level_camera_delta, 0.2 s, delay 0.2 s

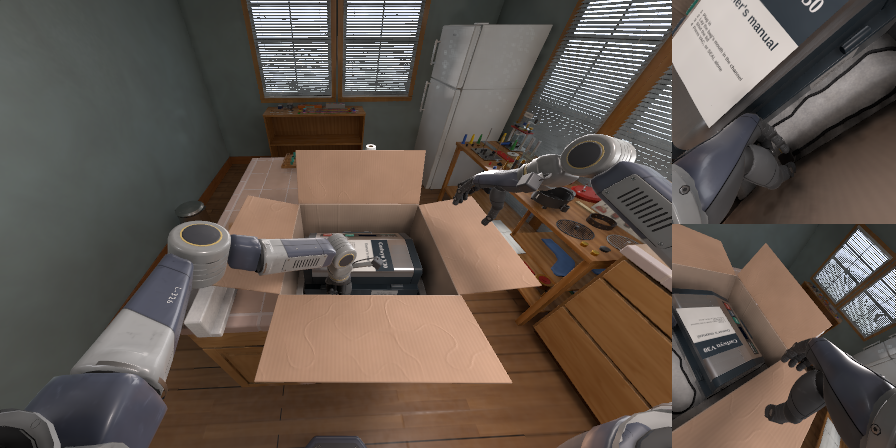R 351 357 459, -5 99 9, -48 -10 87, 70, tips 15 4 124, 21 89 126, 4 89 125, -13 89 122, -28 92 108. L 23 658 350, 0 82 -58, 0 -58 -82, 7, tips 15 -31 124, 16 -62 125, 6 -44 74, -10 -40 66, -22 -39 59. Base. Head 0 41. Camera 1674, 0 66 75, 100 0 0

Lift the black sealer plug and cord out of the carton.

R500500500500500500499t500500500i500500500m500500500r500500500l500500500 L500536498500500500501t501500501i500499500m500500500r500500500l500500500 B500500500 E500500
